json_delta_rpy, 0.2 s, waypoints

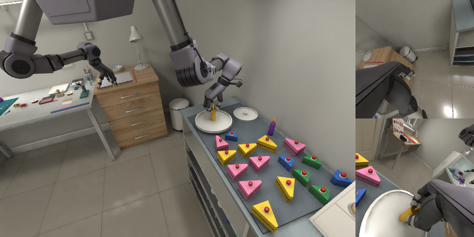R 274 -328 106, 0 0 -100, -71 70 1, 21, tips 15 27 125, 22 64 125, 5 63 125, -11 40 66, -27 37 60. L 167 305 212, -33 4 -94, -94 5 34, 96, tips 15 12 123, 26 -105 124, 5 -106 125, -16 -106 122, -40 -102 103. Base. Camera -447 -565 604, 68 44 -58, 47 -88 -11

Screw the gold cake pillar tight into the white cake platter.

{"right": {"position": {"x": -1.3, "y": -0.1, "z": 0.2}, "rotation": {"roll": 0.0, "pitch": 0.0, "yaw": -11.1}, "thumb": {"thumb_x": 0.1, "thumb_y": -0.6, "thumb_z": -0.2}, "index": {"index_x": 0.0, "index_y": -4.0, "index_z": 0.0}, "middle": {"middle_x": 0.0, "middle_y": 1.0, "middle_z": 0.0}, "ring": {"ring_x": -0.3, "ring_y": 0.8, "ring_z": -0.7}, "little": {"little_x": 0.0, "little_y": 0.0, "little_z": 0.1}}, "left": {"position": {"x": -0.1, "y": -0.1, "z": 0.0}}, "base": {"forward": -0.2, "left": -0.1, "turn_left": 0.0}}
